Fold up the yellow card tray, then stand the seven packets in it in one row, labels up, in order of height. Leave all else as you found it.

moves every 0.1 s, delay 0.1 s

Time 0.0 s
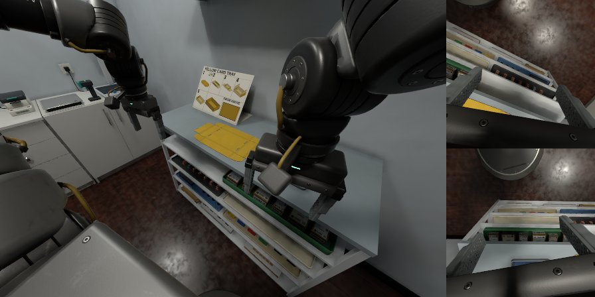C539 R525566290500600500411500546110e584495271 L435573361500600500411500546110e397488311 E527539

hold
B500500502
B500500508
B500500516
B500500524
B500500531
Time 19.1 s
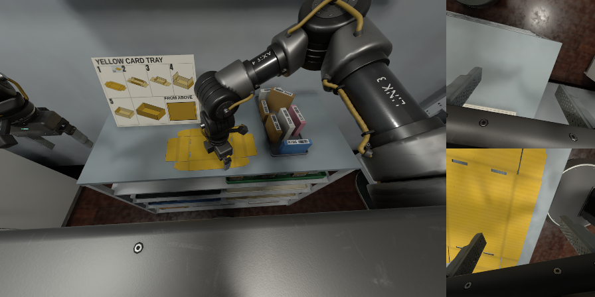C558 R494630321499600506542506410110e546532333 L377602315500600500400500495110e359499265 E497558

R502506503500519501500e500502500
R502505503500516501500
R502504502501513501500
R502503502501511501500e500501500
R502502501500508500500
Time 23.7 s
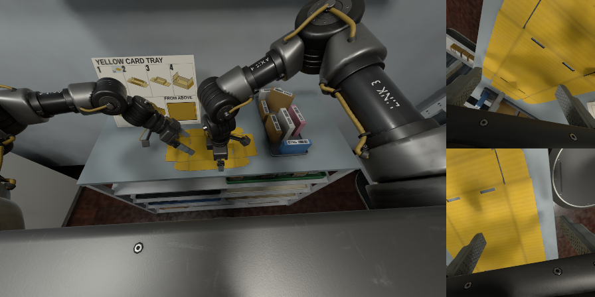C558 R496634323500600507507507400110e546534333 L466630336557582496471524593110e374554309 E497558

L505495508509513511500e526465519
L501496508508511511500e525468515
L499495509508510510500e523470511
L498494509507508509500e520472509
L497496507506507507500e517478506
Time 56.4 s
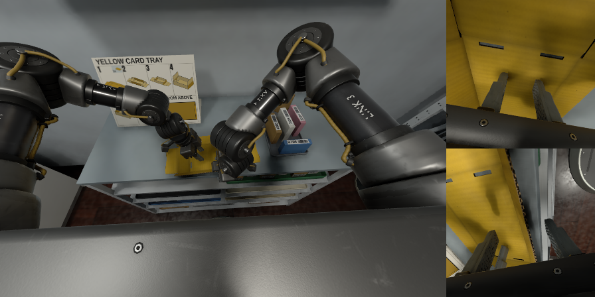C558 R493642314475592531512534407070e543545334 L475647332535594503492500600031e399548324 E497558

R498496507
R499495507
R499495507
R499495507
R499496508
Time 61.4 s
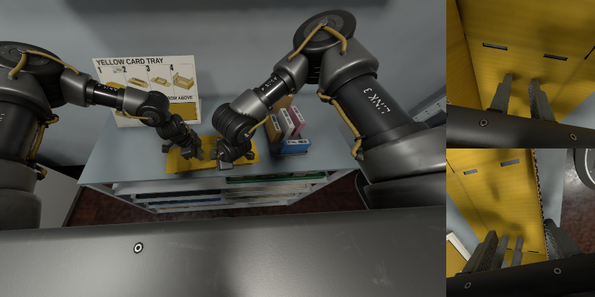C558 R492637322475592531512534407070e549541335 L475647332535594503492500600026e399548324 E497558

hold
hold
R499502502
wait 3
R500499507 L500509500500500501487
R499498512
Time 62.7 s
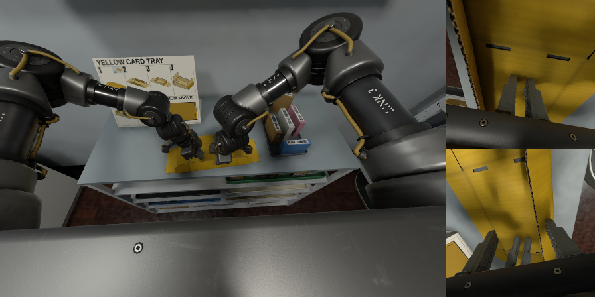C558 R491638329475592530512534407070e553542336 L475647332534594503492500600013e400548324 E497558

R499509511
R500509509
R500510508
R500512508
R500514509
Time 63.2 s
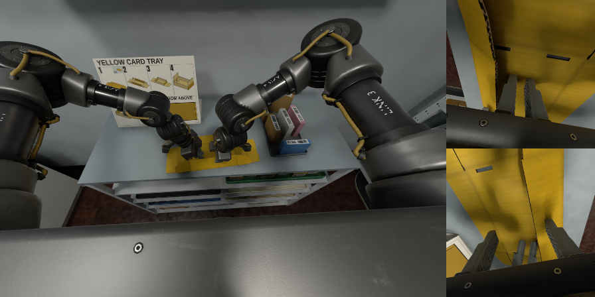C558 R491640332475592530512533406070e555544337 L475648332534594503492499600013e400548325 E497558

R500515508 L500509501499500500500
R500517508
R500517508
R500518508
hold
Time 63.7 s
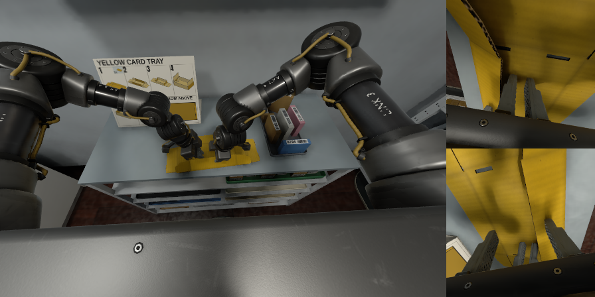C558 R490641333475593528512532406069e555545337 L475648332534594504492499600013e399548325 E497558

hold
hold
hold
R500515506
hold
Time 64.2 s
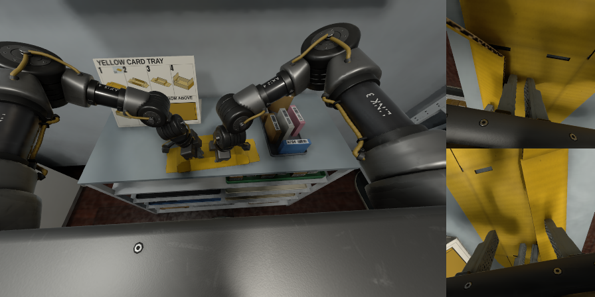C558 R490642334475593528512532406069e556546337 L475647332534594503492499600013e399548325 E497558

hold
hold
hold
hold
hold
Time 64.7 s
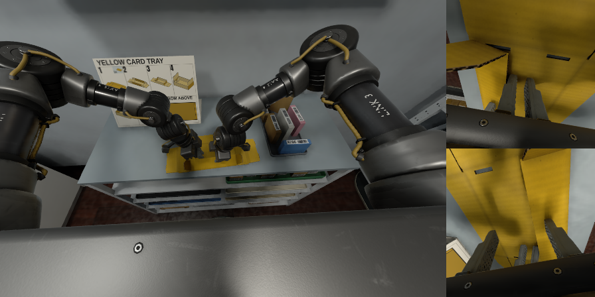C558 R490642334475592529512533406069e555546337 L475647332534594503492499600013e399548325 E497558

hold
hold
R500507503
R500504503
R500499501
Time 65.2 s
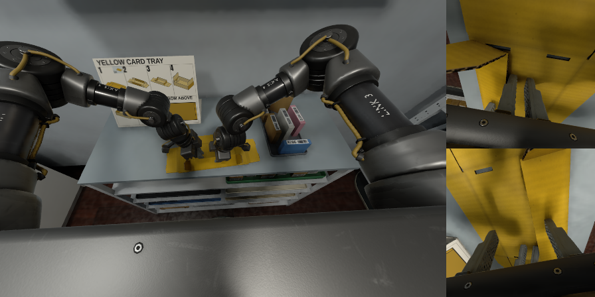C558 R490642333475592529512533406070e555546337 L475647332534594503492500600013e399548324 E497558

R501493499
R501490496e496487498
R501489494
R501492493
R501493494
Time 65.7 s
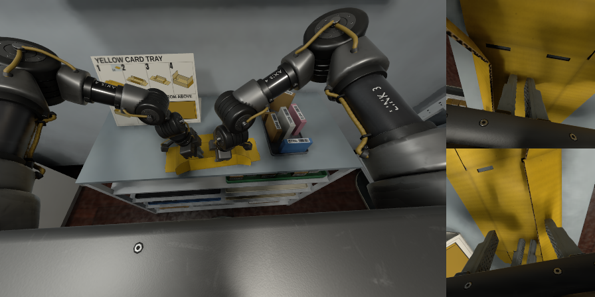C558 R491635331475592530512534407070e554540336 L475645331534594503492500600013e399546324 E497558

R501496494
R501496494
R501497493
R501498493
R501499492
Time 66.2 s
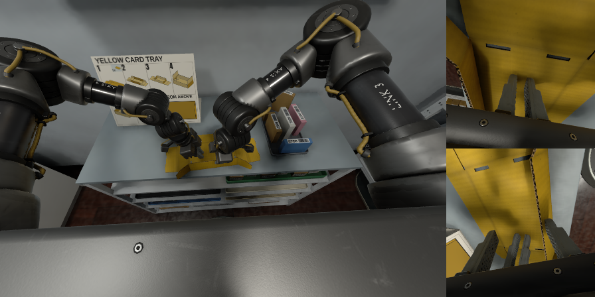C558 R491633327475592531512534407070e552537335 L475645331534594503492500600013e399547324 E497558

R501499492
R502499491
R502497492
R501493493
R501490494
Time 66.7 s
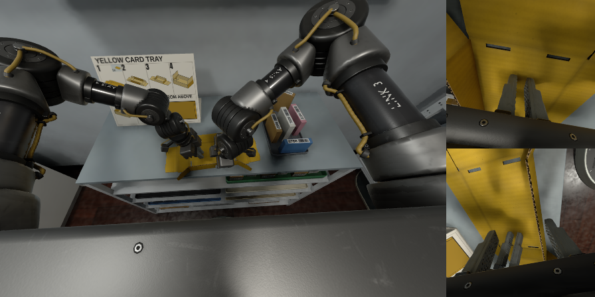C558 R492631322475592531512535407070e549535335 L475645331534594503492500600013e399547324 E497558

R500493497
R500497500
hold
hold
hold
R504504498499499501470
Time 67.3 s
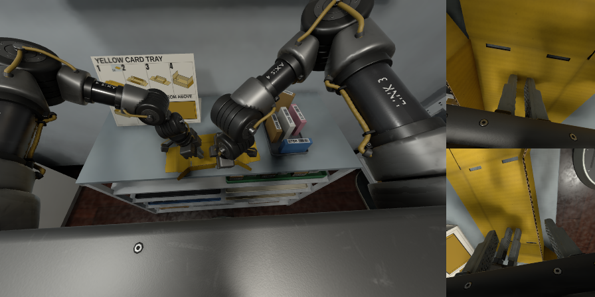C558 R492628320475592531512535407070e548532334 L475645331534594503492500600013e399547324 E497558

R507507495497499502500
R509509494497499502500
R510509494497499502500
R509510494497499502500
R508510495497499502496
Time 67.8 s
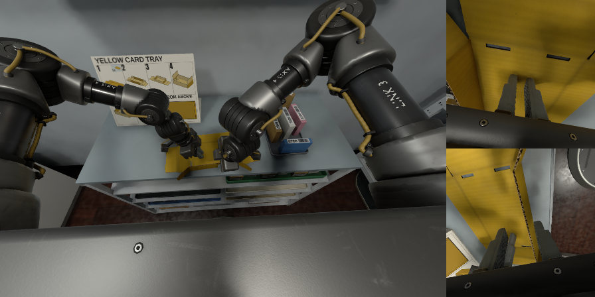C558 R496632317472592527513531406040e555537336 L475645331534594503492500600013e399547324 E497558

R505510498
R503511501
R500512503
R499513503
R500513503
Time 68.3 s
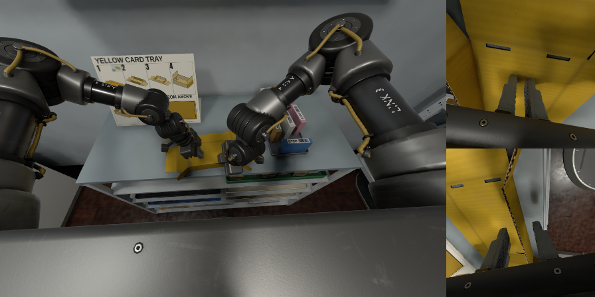C558 R498636316470592525513530405036e558542336 L475645331534594503492500600013e399547324 E497558

R500512504
R500512504
R500511503
R500508502
hold
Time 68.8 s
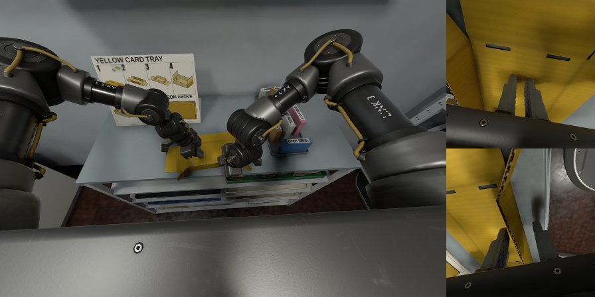C558 R498642317471592525513530405036e559549337 L475645331534594503492500600013e399547324 E497558

hold
R500501502500500500464
hold
hold
hold
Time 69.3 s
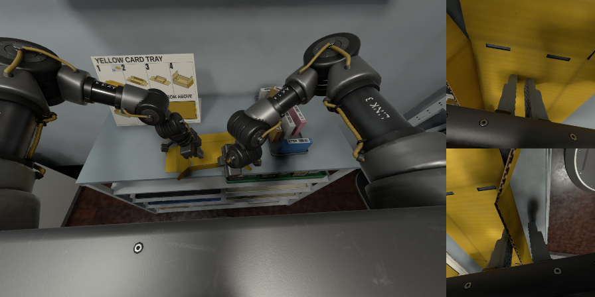C558 R497643318470592525513530406010e559550337 L475645331534594503492500600013e399547324 E497558

hold
R501503502500500500500
hold
hold
L500504501
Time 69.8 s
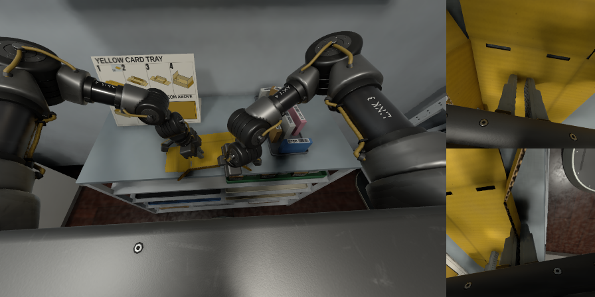C558 R498642317471593523513528405002e560549337 L475645331535594503493500600013e399546324 E497558

L500497501
L500489501
L500482502500500500540
L500479504500500500540
L499478507500500500540
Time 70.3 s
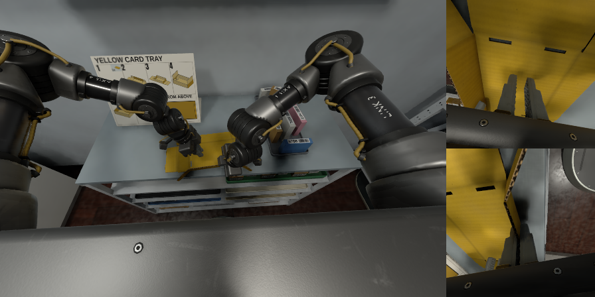C558 R498642317471593523514528405002e560549336 L475640331534594502492500600021e399543323 E497558

L499479509500500500528
L499480511499500500500
L499488516494500500500e504488500
L498495521489499500500
L498500524486499501500
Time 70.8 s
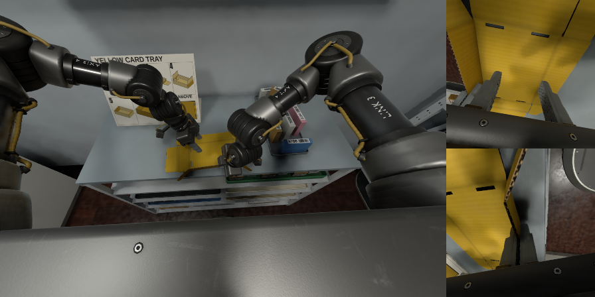C558 R498642317471593524514529405002e560549337 L474631337534594498492505600056e398536322 E497558

L498500524485499501500
L499500523485499500500
L500500523485498500500
L499500523485498501500
L499499524485499501500
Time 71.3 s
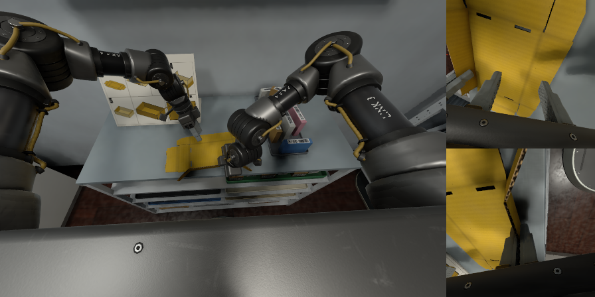C558 R498643317471593524513528405002e560549336 L473631350534590472489533594056e411539327 E497558

L499499523485499500500
L499499522486498500500
L500499515491499500500
hold
L500500501
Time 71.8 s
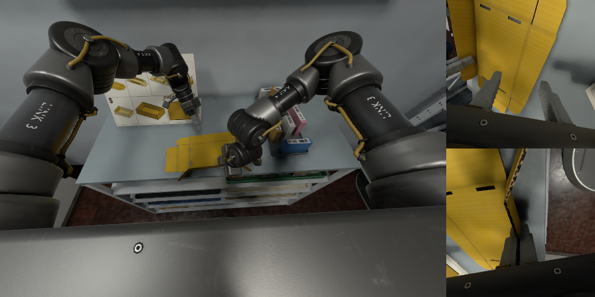C558 R497643317471593524513528405002e559549336 L473630358534583456488550586056e429543329 E497558

hold
hold
hold
R500502501504500501500
R500500501507500501500
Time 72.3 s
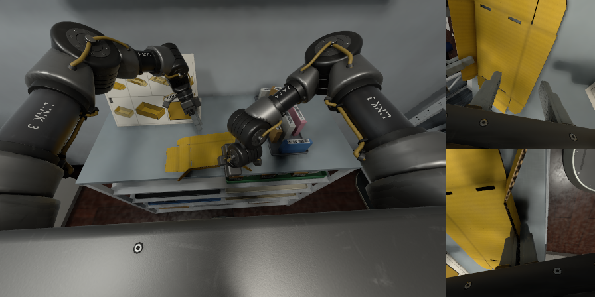C558 R498642317471593524513529405002e560549336 L473630358534583456488550586056e429543330 E497558

R500499501508500501500
R500498501508500501500
R500498500508500501500
R500497499507500501500
R500498499505500501500
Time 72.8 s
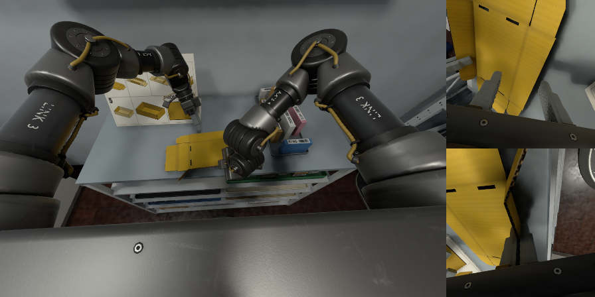C558 R498641317469588537512542410002e550548335 L473630358534583456488550586056e428543329 E497558

hold
R500500500
hold
hold
hold
hold
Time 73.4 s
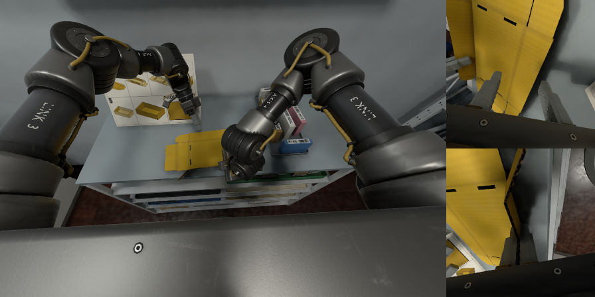C558 R498641317468587539512544411002e548547335 L473630358534583456488550586056e429543329 E497558

R500499499
R500499498
hold
hold
hold
L501506499
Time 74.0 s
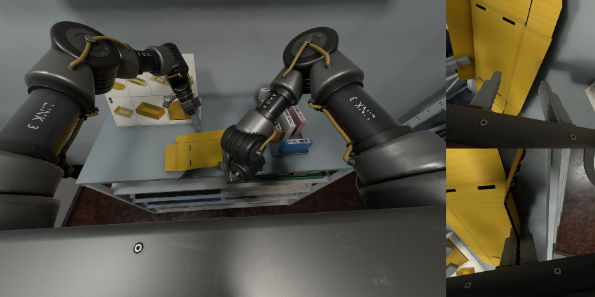C558 R498641316468587538512544411002e547547335 L473630358534583456488550586056e429543329 E497558

L501512498
L501515497
L501514498
L501514497500501500500
L502514497
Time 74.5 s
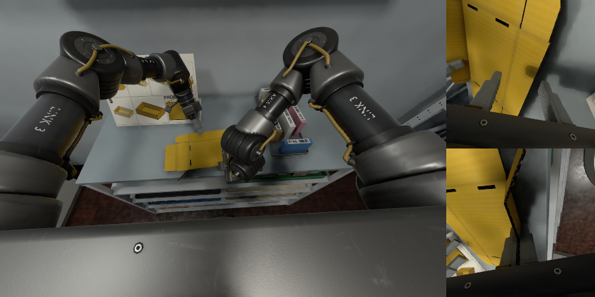C558 R498641316468587538512544411002e547547335 L474637357534583456489550586056e429548330 E497558

L502511496
L501507495
L500505495
L500504495
L501502495
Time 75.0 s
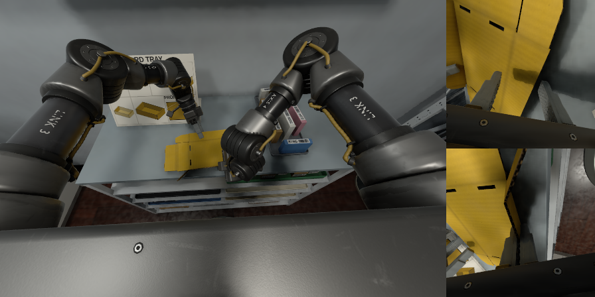C558 R498641316468587538512544411002e547547335 L474641355534583456489550586056e428550330 E497558

L501501495
L501500494
L500500494
L500499496
hold
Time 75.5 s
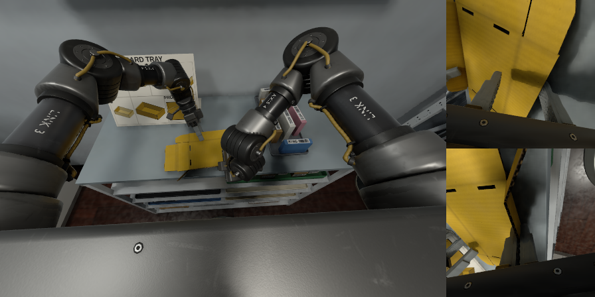C558 R498641316468587538512544411002e547547335 L474641352534583456489550586056e426550329 E497558

hold
hold
R500501501496500499500
R500502501492500499500e525500504
R501502502489500499500
R500502502489501499500
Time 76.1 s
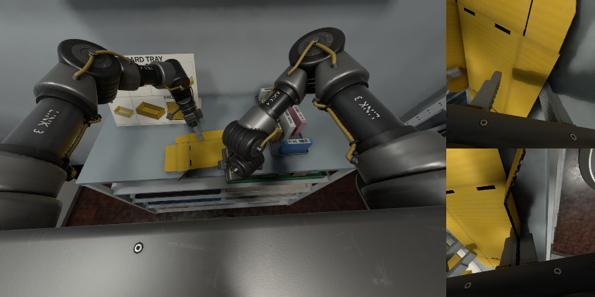C558 R498641316469590532513537408002e555547336 L474641352534583456489550586056e426550329 E497558

R500501502489501499500
R499501502490501499500 L500500499
R499502502490501499500
R499503502490501499500
R500502502489501499500
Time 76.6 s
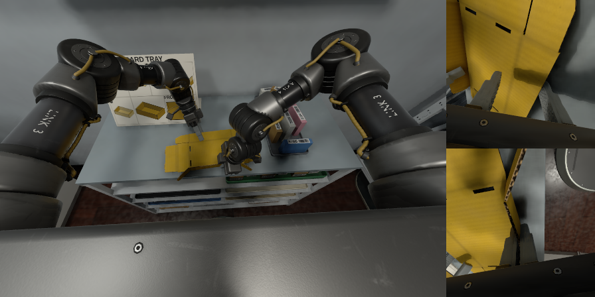C558 R497642317472595514514519403002e565548336 L474641352534583456489550586056e425550329 E497558

R500501502489501498500
R499501502490501498500
R499501502491501499500
R500501502494501499500
hold
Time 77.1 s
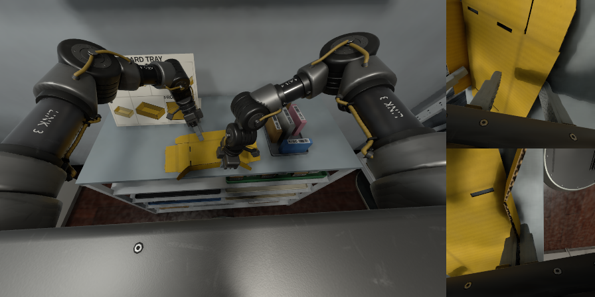C558 R497643318474596497514501401002e569549336 L474641352534583456489550586056e425550329 E497558

hold
hold
R499500503501501500514
R499500506501501500526
R499500509
R499500509500501499533
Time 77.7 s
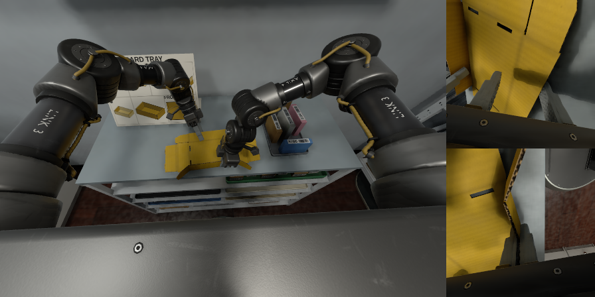C558 R497643319474596496513500401015e569550336 L474641352534583456489550586056e425550329 E497558

R499500508
R499500507500500500518
R499500508
R499500507500500500512
R499500507
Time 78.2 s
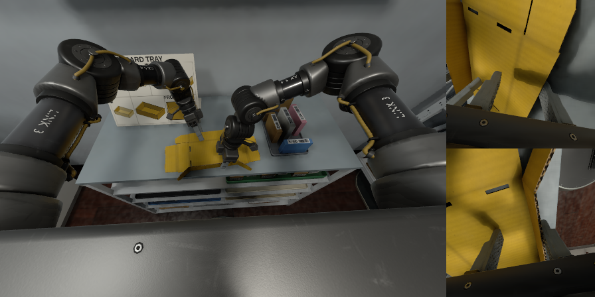C558 R497643323474597496513500401061e569549336 L474641352534583456489550586056e425550329 E497558

R499500507
hold
hold
R500502500
R500504500
